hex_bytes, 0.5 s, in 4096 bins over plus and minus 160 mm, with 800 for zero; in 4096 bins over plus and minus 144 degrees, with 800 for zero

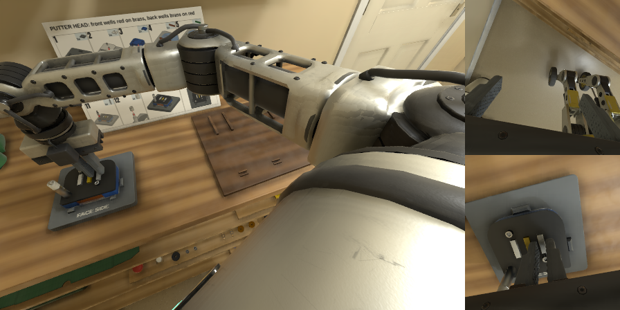R -323 366 252, -1 100 0, 94 0 35, 11. L -434 205 -117, 0 100 0, 77 0 64, 110. Base. Head -44 51. Camera 429, 0 78 63, 100 0 0

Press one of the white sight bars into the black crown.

7FE7F686B800800800E57800800800800800800000800800800800800
